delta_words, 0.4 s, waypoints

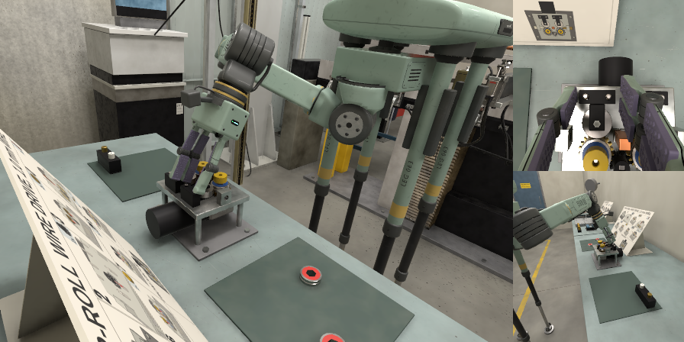R -92 262 503, -34 89 -32, -69 0 73, 47. Base. Camera 390, 4 43 90, 100 -9 0

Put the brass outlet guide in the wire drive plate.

R left 49 up 30 away 46 tipaway 8 ccw 8 tipleft 6 close 17 B500500500
